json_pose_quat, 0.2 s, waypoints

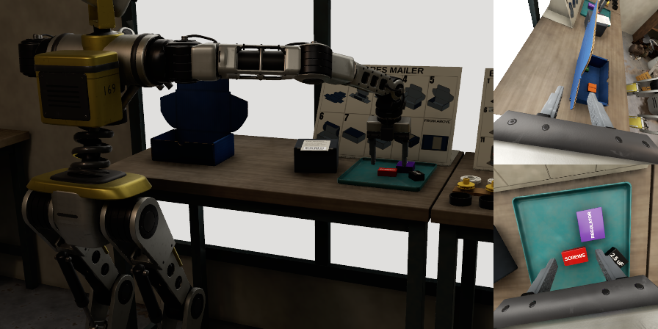R 443 -614 46, 17 2 -98, 11 -99 0, 72. L 534 145 209, -5 -71 -70, -99 -2 10, 46. Base. Camera -1333 -1031 541, 87 41 -27, 42 -91 -3
{"right": {"position": [0.443, -0.614, 0.046], "rotation": [0.006, -0.995, -0.054, -0.088], "gripper": 0.072}, "left": {"position": [0.534, 0.145, 0.209], "rotation": [0.301, 0.672, -0.632, 0.242], "gripper": 0.046}, "base": [0.000, 0.000, 0.000]}

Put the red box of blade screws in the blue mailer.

{"right": {"position": [0.443, -0.612, 0.028], "rotation": [0.006, -0.994, -0.057, -0.089]}}
